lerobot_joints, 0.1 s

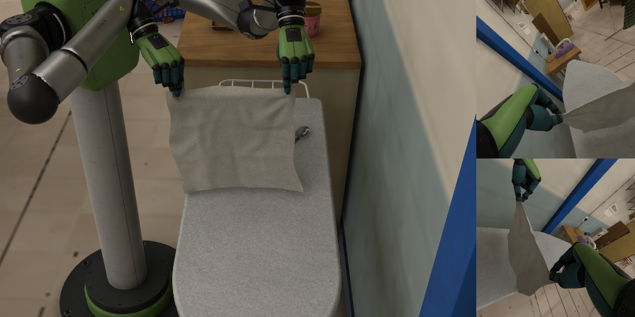R joints 97 41 -71 135 65 -116 98, 432 -142 1180, 13 -4 -99, 95 -28 13, 0, tips 14 41 125, 16 53 126, 6 45 63, -10 43 56, -22 42 51. L joints 74 12 -39 77 62 -85 -6, 648 -2 1185, 9 -11 -99, -60 79 -14, 0, tips 14 -39 125, 17 -51 126, 7 -45 63, -10 -43 56, -22 -42 51. Camera 1206 -1059 1924, -43 65 -62, 84 54 -1
{"right_j1.pos": 96.8, "right_j2.pos": 40.9, "right_j3.pos": -70.8, "right_j4.pos": 134.6, "right_j5.pos": 65.1, "right_j6.pos": -115.7, "right_j7.pos": 97.6, "right_grip.pos": 0, "right_thumb_x.pos": 13.8, "right_thumb_y.pos": 41.4, "right_thumb_z.pos": 125.0, "right_index_x.pos": 16.4, "right_index_y.pos": 52.5, "right_index_z.pos": 125.8, "right_middle_x.pos": 6.2, "right_middle_y.pos": 44.7, "right_middle_z.pos": 63.0, "right_ring_x.pos": -10.2, "right_ring_y.pos": 43.5, "right_ring_z.pos": 55.7, "right_little_x.pos": -21.8, "right_little_y.pos": 41.8, "right_little_z.pos": 50.6, "left_j1.pos": 74.2, "left_j2.pos": 11.8, "left_j3.pos": -38.6, "left_j4.pos": 77.1, "left_j5.pos": 61.6, "left_j6.pos": -84.9, "left_j7.pos": -5.5, "left_grip.pos": 0, "left_thumb_x.pos": 14.1, "left_thumb_y.pos": -38.6, "left_thumb_z.pos": 125.4, "left_index_x.pos": 16.6, "left_index_y.pos": -51.0, "left_index_z.pos": 125.5, "left_middle_x.pos": 6.5, "left_middle_y.pos": -44.7, "left_middle_z.pos": 62.8, "left_ring_x.pos": -10.2, "left_ring_y.pos": -43.2, "left_ring_z.pos": 56.0, "left_little_x.pos": -21.9, "left_little_y.pos": -41.7, "left_little_z.pos": 50.8}

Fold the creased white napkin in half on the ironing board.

{"right_j1.pos": 99.1, "right_j2.pos": 43.6, "right_j3.pos": -78.1, "right_j4.pos": 135.6, "right_j5.pos": 63.1, "right_j6.pos": -111.7, "right_j7.pos": 101.0, "right_grip.pos": 0, "right_thumb_x.pos": 17.5, "right_thumb_y.pos": 60.9, "right_thumb_z.pos": 116.5, "right_index_x.pos": 20.2, "right_index_y.pos": 32.7, "right_index_z.pos": 117.2, "right_middle_x.pos": 6.3, "right_middle_y.pos": 44.7, "right_middle_z.pos": 62.9, "right_ring_x.pos": -10.3, "right_ring_y.pos": 43.7, "right_ring_z.pos": 55.5, "right_little_x.pos": -21.1, "right_little_y.pos": 41.0, "right_little_z.pos": 51.3, "left_j1.pos": 72.1, "left_j2.pos": 10.0, "left_j3.pos": -39.7, "left_j4.pos": 75.6, "left_j5.pos": 58.7, "left_j6.pos": -80.0, "left_j7.pos": -5.7, "left_grip.pos": 0, "left_thumb_x.pos": 17.3, "left_thumb_y.pos": -61.4, "left_thumb_z.pos": 116.9, "left_index_x.pos": 20.8, "left_index_y.pos": -31.2, "left_index_z.pos": 116.8, "left_middle_x.pos": 6.6, "left_middle_y.pos": -44.8, "left_middle_z.pos": 62.7, "left_ring_x.pos": -10.4, "left_ring_y.pos": -43.4, "left_ring_z.pos": 55.9, "left_little_x.pos": -21.4, "left_little_y.pos": -41.7, "left_little_z.pos": 50.7}
